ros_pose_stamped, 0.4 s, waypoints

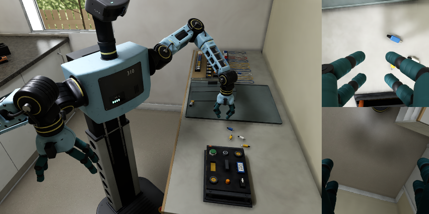R 329 -334 419, 0 0 -100, 57 82 0, 112, tips 19 -66 131, 19 66 131, -19 66 131, -19 -66 131. L 288 482 118, 0 0 -100, 86 51 0, 27, tips 19 21 131, 19 -22 131, -19 -21 131, -19 22 131. Base. Camera 800 -414 881, -61 54 -58, 69 72 -5
right_pose: {position: {x: 0.3291, y: -0.3336, z: 0.4195}, orientation: {x: 0.300, y: 0.954, z: 0.000, w: 0.001}}
right_gripper: {position: 0.1117}
right_thumb: {thumb_x: 0.0186, thumb_y: -0.0659, thumb_z: 0.1311}
right_index: {index_x: 0.0186, index_y: 0.0658, index_z: 0.1312}
right_middle: {middle_x: -0.0186, middle_y: 0.0658, middle_z: 0.1312}
right_ring: {ring_x: -0.0186, ring_y: -0.0657, ring_z: 0.1312}
left_pose: {position: {x: 0.2882, y: 0.4822, z: 0.1175}, orientation: {x: 0.497, y: 0.868, z: 0.001, w: 0.002}}
left_gripper: {position: 0.0269}
left_thumb: {thumb_x: 0.0185, thumb_y: 0.0214, thumb_z: 0.1308}
left_index: {index_x: 0.0186, index_y: -0.0217, index_z: 0.1312}
left_middle: {middle_x: -0.0186, middle_y: -0.0214, middle_z: 0.1312}
left_ring: {ring_x: -0.0186, ring_y: 0.0217, ring_z: 0.1310}
base: {forward: 0.0000, left: 0.0000, turn_left: 0.000}

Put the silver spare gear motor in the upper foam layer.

right_pose: {position: {x: 0.3288, y: -0.3336, z: 0.4193}, orientation: {x: 0.300, y: 0.954, z: 0.000, w: 0.001}}
right_thumb: {thumb_x: 0.0186, thumb_y: -0.0658, thumb_z: 0.1312}
right_index: {index_x: 0.0186, index_y: 0.0657, index_z: 0.1312}
right_middle: {middle_x: -0.0186, middle_y: 0.0657, middle_z: 0.1312}
left_pose: {position: {x: 0.1327, y: 0.5459, z: 0.1143}, orientation: {x: 0.537, y: 0.844, z: 0.002, w: 0.001}}
left_thumb: {thumb_x: 0.0185, thumb_y: 0.0213, thumb_z: 0.1311}
left_index: {index_x: 0.0186, index_y: -0.0220, index_z: 0.1312}
left_middle: {middle_x: -0.0186, middle_y: -0.0207, middle_z: 0.1312}
left_ring: {ring_x: -0.0186, ring_y: 0.0211, ring_z: 0.1312}
base: {forward: -0.0002, left: 0.0002, turn_left: 0.000}
